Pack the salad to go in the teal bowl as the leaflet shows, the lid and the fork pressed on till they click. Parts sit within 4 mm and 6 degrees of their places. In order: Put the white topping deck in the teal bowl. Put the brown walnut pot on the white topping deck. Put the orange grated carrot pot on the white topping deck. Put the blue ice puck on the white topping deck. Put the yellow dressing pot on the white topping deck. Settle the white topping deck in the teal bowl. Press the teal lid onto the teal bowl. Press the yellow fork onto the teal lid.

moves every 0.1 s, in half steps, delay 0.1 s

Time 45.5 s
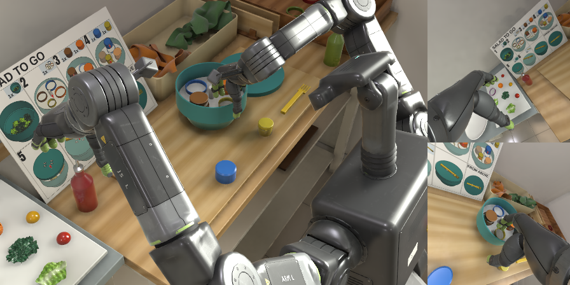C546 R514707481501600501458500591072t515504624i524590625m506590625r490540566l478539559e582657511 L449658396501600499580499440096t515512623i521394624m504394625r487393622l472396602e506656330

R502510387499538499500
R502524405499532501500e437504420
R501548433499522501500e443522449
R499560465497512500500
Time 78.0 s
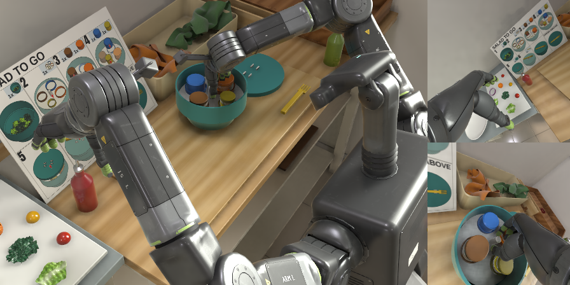C546 R505718510501600499489501599013t515527624i515566626m506544574r490540566l479539559e582658512 L449658396501600500580499440096t515512623i521394624m504394625r487393622l472396602e506656330

Ri500494500
Rt500505500i501496500
Rt500505498i501494498r500501500
Rt501513496i502486495m500500497r500501498l500500498
Rt502518493i503481492r500500497l501500497
Rt502519493i503481492m500500497r500500497
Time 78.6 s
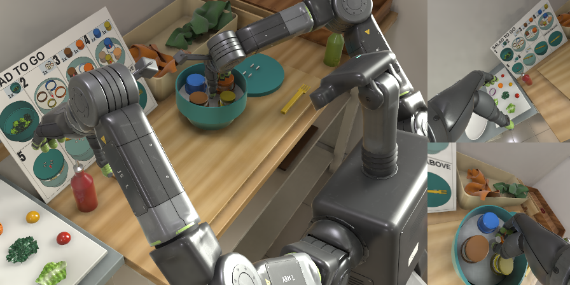C546 R505718510501600499489501599003t515533624i516559625m506544573r490541565l479539558e582658512 L449658396501600500580499440096t515512623i521394624m504394625r487393622l472396602e506656330

Rt502519493m500500497r500500497l501501497
Rt502519493m500500497r500500497
Rm500500497r500500497l500500498
Ri504481492m500500497r500500497l500500498
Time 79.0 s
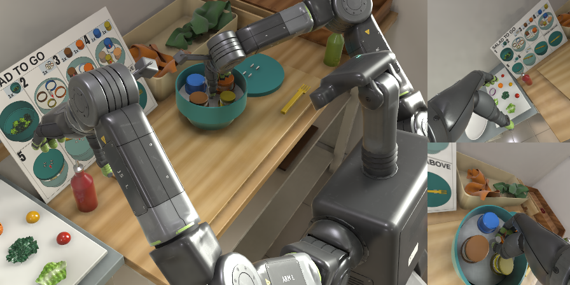C546 R505718510501600499489501599003t515534624i516558625m506544569r490540561l479540555e582658512 L449658396501600500580499440096t515512623i521394624m504394625r487393622l472396602e506656330

R501496501m500500497l500500498
R501492501m500500497r500501497l500501498
hold
R503490500500498500500m500500497l500501498
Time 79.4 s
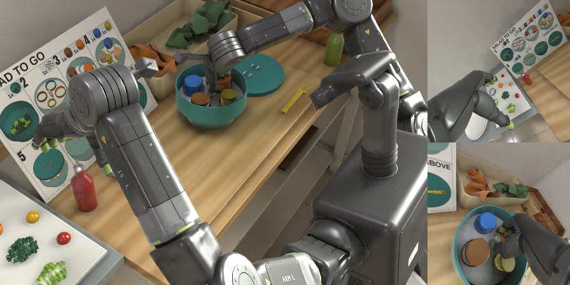C546 R505718510501600499489501599002t515534624i520558625m506544565r490541558l479541552e582658512 L449658396501600500580499440096t515512623i521394624m504394625r487393622l472396602e506656330

R503492500500494500500
R503494500500492500500t503519493m500501498r499501499l500501499
R503496500500492500500
R503496500500494500500
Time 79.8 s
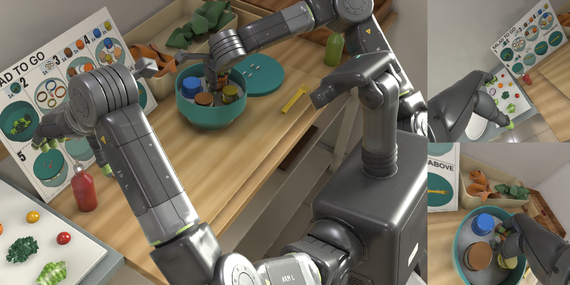C546 R505717510502600499485501599002t514534624i520558625m506545563r490542556l478542551e582657512 L449658396501600500580499440096t515512623i521394624m504394625r487393622l472396602e506656330

R503498500500494500500t506519493r500502499
R503500500
R503502500
R503502500
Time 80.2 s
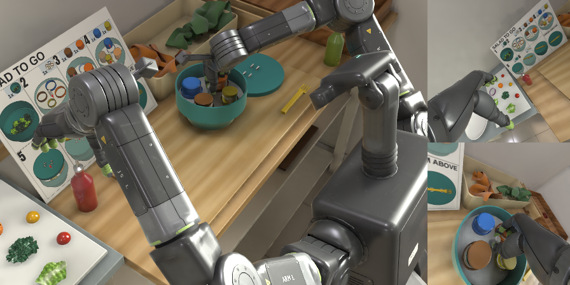C546 R505717510502600500482501598003t515534624i520558625m506545562r490543556l478542551e583658513 L449658396501600500580499440096t515512623i521394624m504394625r487393622l472396602e506656330

hold
Rt507519493
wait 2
R503494500
R504490501
R504490501499506501500t508519492
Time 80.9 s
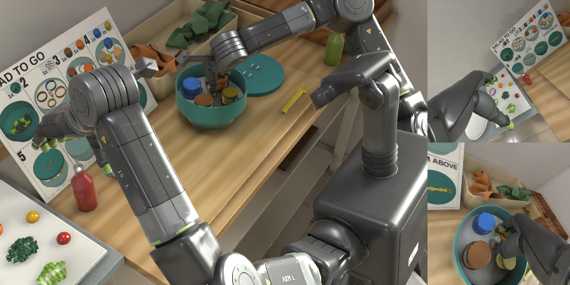C546 R505718510502600500482501598003t515534624i520558625m506545562r490543556l478542551e583658513 L449658396501600500580499440096t515512623i521394624m504394625r487393622l472396602e506656330

R504492501499510501500
R504494498500514500500
R504496498500516500500
R504496498500520500500
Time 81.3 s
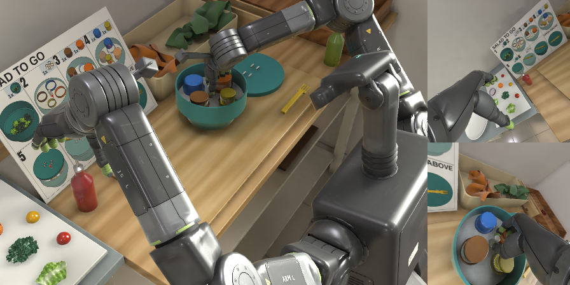C546 R506717510502600499488501599003t519534624i520558625m506545562r490543556l478542551e582657512 L449658396501600499580499440096t515512623i521394624m504394625r487393622l472396602e506656330

R503496500500520500500e483496483
R501496501500518500500
R503496500500516500500
R504498501500512500500
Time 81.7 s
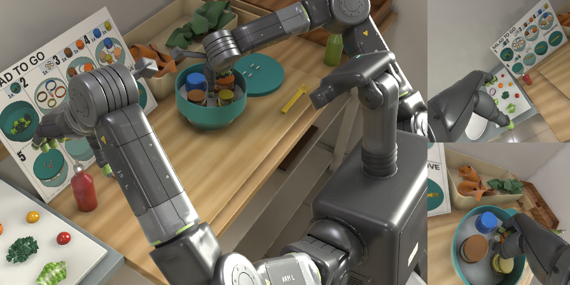C546 R506717510502600499501501600003t519534623i520558625m506545562r490543556l478542551e579657509 L449658396501600499580499440096t515512623i521394624m504394625r487393622l472396602e506656330

R504498501500506500500
R504500501
R503500500
R503502500
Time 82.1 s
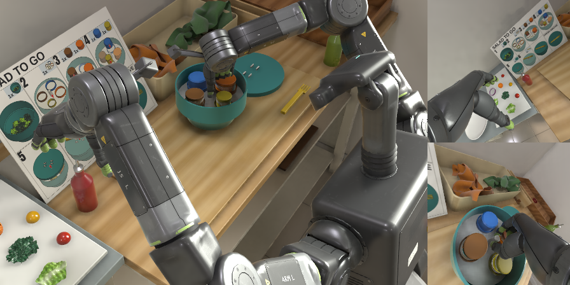C546 R506717510502600499507501600003t520534623i520558625m506545562r490543556l478542551e578657509 L449658396501600500580499440096t515512623i521394624m504394625r487393622l472396602e506656330

R503502500t502519493
hold
hold
hold
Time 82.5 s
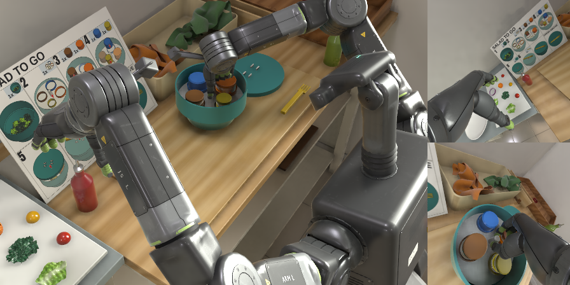C546 R506718510502600499507501600003t520533624i520558625m506545562r490543556l478542551e578657509 L449658396501600500580499440096t515512623i521394624m504394625r487393622l472396602e506656330

R503494500
R504490501
R506488500500496500500
R506490500500490500500
R504494498501484501500
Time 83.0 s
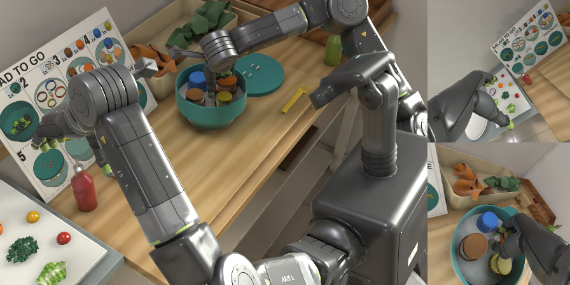C546 R506717510502600499503501600003t520534624i520558625m506545562r490543556l478542551e579657509 L449658396501600500580499440096t515512623i521394624m504394625r487393622l472396602e506656330

R503496500500482503500
R501496501499478501500
R501496501500478500500
R503496500500480500500
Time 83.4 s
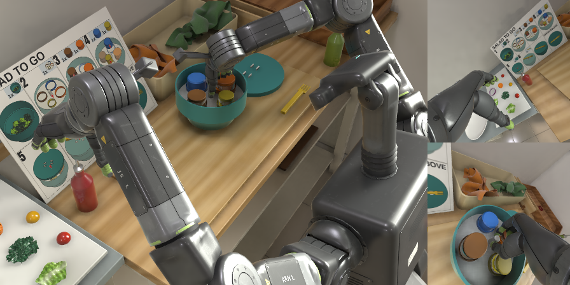C546 R506717510502600499490501600003t520534624i520558625m506545562r490543556l478542551e582657511 L449658396501600500580499440096t515512623i521394624m504394625r487393622l472396602e506656330

R503496500500482500500
R504496501500488500500
R504496501499492501500
hold
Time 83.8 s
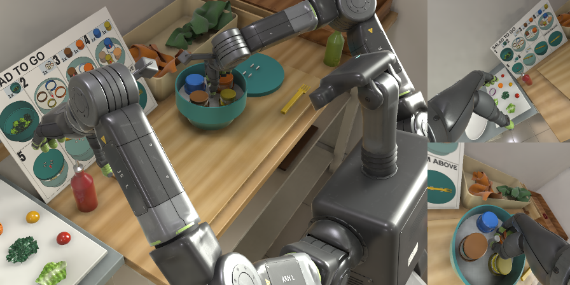C546 R506717510502600499480501598003t520534624i520558625m506545562r490543556l478542551e584657513 L449658396501600500580499440096t515512623i521394624m504394625r487393622l472396602e506656330

hold
hold
R503496500504500501500
R504498498506498503500
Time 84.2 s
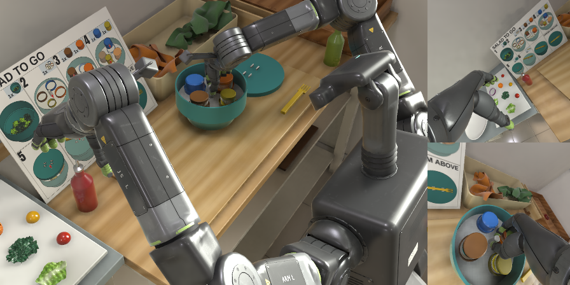C546 R506717510502600499479501598003t520534624i520558625m506545562r490543556l478542551e585657514 L449658396501600500580499440096t515512623i521394624m504394625r487393622l472396602e506656330

R504498498506496503500
R506498500506496503500
R504500501
R503502500
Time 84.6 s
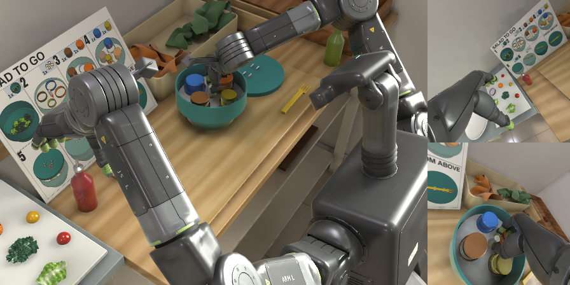C546 R506717510500600503476497597003t520534624i520558625m506545562r490543556l478542551e585657514 L449658396501600500580499440096t515512623i521394624m504394625r487393622l472396602e506656330

hold
R501500501
hold
hold
R503498500
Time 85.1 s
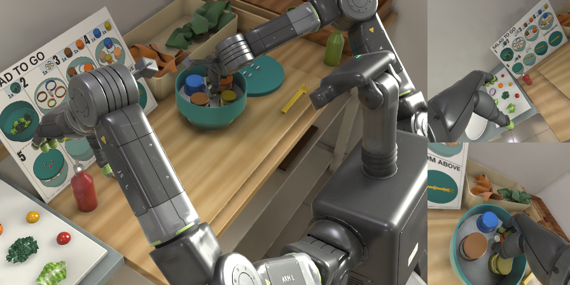C546 R506718510500600504476497597004t520533624i519558625m506545562r490543556l478542551e585657514 L449658396501600500580499440096t515512623i521394624m504394625r487393622l472396602e506656330

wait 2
Rt500510497i499489496
Rt500499500i500499500
Ri500501500
Rt501499500i501502500
Rt500498500
Rt500497500i500502500
Ri500502500
Rt500499500i500503500m500500501r500499501l500500501
R501496501t498500500i498502500m500499505r500498504l500498504
R499490499t497500500i497502500m500498507r500499503l500499503
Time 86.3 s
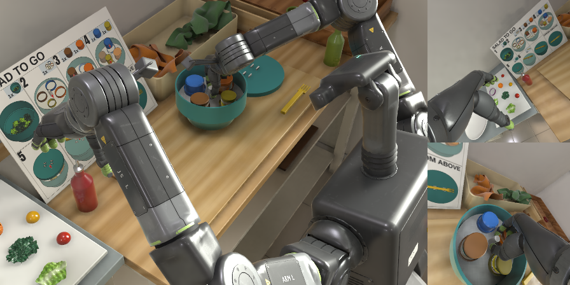C546 R506718510500600504476497597010t520529624i519563626m506545563r490543556l478542551e585657514 L449658396501600500580499440096t515512623i521394624m504394625r487393622l472396602e506656330

R499482499t496500501m500498508r500498506l501498505
R500472500i497501500m500500506r500499504l500500503
R504458504t498500500i498501500m500500502r500500504l500500503
R509440508500496500500m500500502r500500502l500500502e518480489
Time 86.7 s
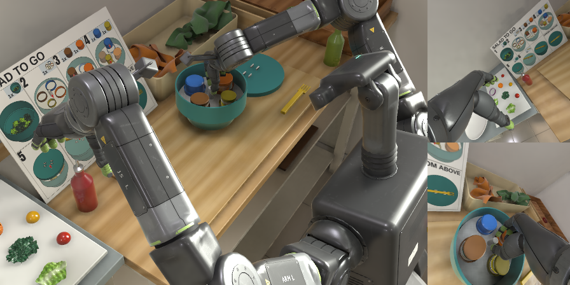C546 R505714510500600504476496597010t516529625i516565626m506543572r490541562l478540556e585656513 L449658396501600500580499440096t515512623i521394624m504394625r487393622l472396602e506656330

R521444527500488500500m500500502r500500502
R541466556500474500500r500499502l501499502
R557488580499464499500
R563498589499462499500r500500501
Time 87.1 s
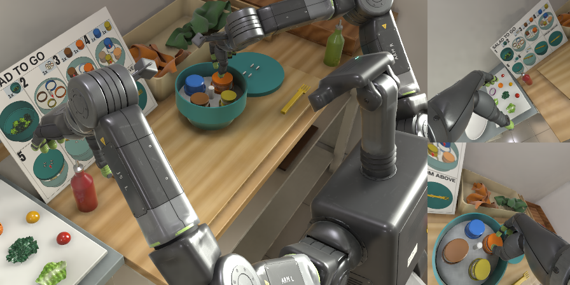C546 R511705518500600504464497593011t515529624i515566626m506543574r490540565l479539559e594655516 L449658395501600500580499440096t515512623i521394624m504394625r487393622l472396602e506656330

R563502589499460499500
R562502587499460499500e598546550
R563504586497462497500e591550539
R563506586497462497500e585554533
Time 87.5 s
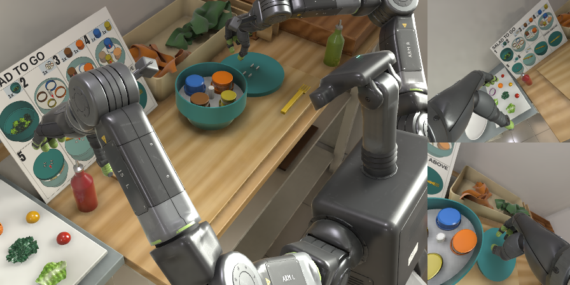C546 R523706537501600502439499579011t515529624i515566626m506543574r490540566l479539559e614663529 L449658396501600500580499440096t515512623i521394624m504394625r487393622l472396602e506656330

R560522583499462499500e575562530
R554538575500466500500e565560523
R546564560499472499500e551560518
R531572541499480499500
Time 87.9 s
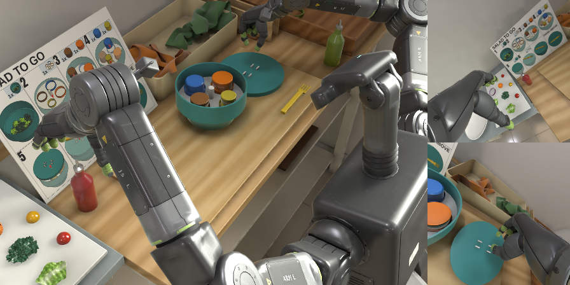C546 R534712553501600501421501562011t515529624i515566626m506543574r490540566l479539559e630675535 L449658396501600499580499440096t515512623i521394624m504394625r487393622l472396602e506656330

R520572523500488500500
R509560508
R504542501
R501524499
